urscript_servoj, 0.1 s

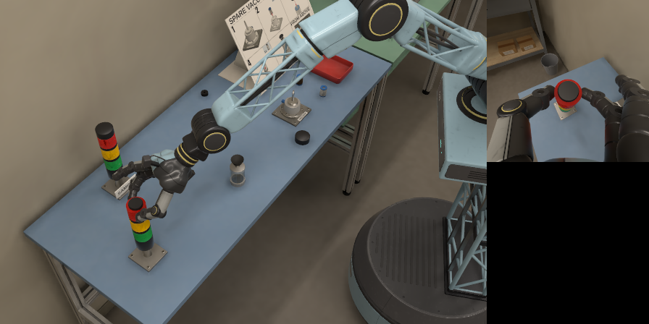R joints -25 50 7 78 2 5 79, 930 497 243, 61 41 -68, 57 -82 1, 43, tips 0 -34 175, 30 94 176, 0 32 177, -30 94 176. Torso joints 548. Camera 500 1295 1441, 13 -63 -77, -98 -19 0
servoj([-0.4284, 0.8686, 0.1181, 1.3656, 0.0409, 0.0860, 1.3847])
rq_move(184)
set_thumb([0.000, -0.034, 0.175])
set_index([0.030, 0.094, 0.176])
set_middle([0.000, 0.032, 0.177])
set_ring([-0.030, 0.094, 0.176])
set_torso([0.548])

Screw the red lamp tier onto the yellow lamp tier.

servoj([-0.6109, 0.8693, -0.1170, 1.3644, -0.0647, 0.0896, 1.7303])
rq_move(208)
set_thumb([0.000, -0.005, 0.165])
set_middle([0.000, -0.010, 0.159])
set_ring([-0.030, 0.095, 0.176])
set_torso([0.546])
